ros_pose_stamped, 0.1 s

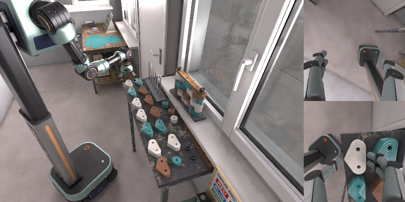R 501 -168 46, 4 6 -100, 83 -56 0, 62, tips 0 -40 145, 12 39 147, -12 39 147. L 424 327 176, 0 0 -100, 0 -100 0, 126, tips 0 75 145, 12 -74 147, -12 -74 147. Base. Camera -295 -1039 782, 61 49 -62, 62 -78 0
right_pose: {position: {x: 0.5012, y: -0.1684, z: 0.0456}, orientation: {x: -0.882, y: -0.470, z: -0.030, w: 0.016}}
right_gripper: {position: 0.0622}
right_thumb: {thumb_x: 0.0000, thumb_y: -0.0405, thumb_z: 0.1454}
right_index: {index_x: 0.0115, index_y: 0.0388, index_z: 0.1471}
right_middle: {middle_x: -0.0115, middle_y: 0.0388, middle_z: 0.1471}
left_pose: {position: {x: 0.4242, y: 0.3275, z: 0.1758}, orientation: {x: 1.000, y: 0.000, z: 0.000, w: 0.001}}
left_gripper: {position: 0.1261}
left_thumb: {thumb_x: 0.0000, thumb_y: 0.0751, thumb_z: 0.1454}
left_index: {index_x: 0.0115, index_y: -0.0741, index_z: 0.1465}
left_middle: {middle_x: -0.0115, middle_y: -0.0741, middle_z: 0.1465}
base: {forward: 0.0000, left: 0.0000, turn_left: 0.000}

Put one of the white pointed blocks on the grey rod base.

right_pose: {position: {x: 0.5006, y: -0.1692, z: 0.0399}, orientation: {x: -0.882, y: -0.470, z: -0.030, w: 0.016}}
right_thumb: {thumb_x: 0.0000, thumb_y: -0.0406, thumb_z: 0.1460}
right_index: {index_x: 0.0115, index_y: 0.0392, index_z: 0.1471}
right_middle: {middle_x: -0.0115, middle_y: 0.0391, middle_z: 0.1471}
left_pose: {position: {x: 0.4243, y: 0.3276, z: 0.1758}, orientation: {x: 1.000, y: 0.000, z: 0.000, w: 0.000}}
base: {forward: 0.0000, left: 0.0001, turn_left: 0.000}
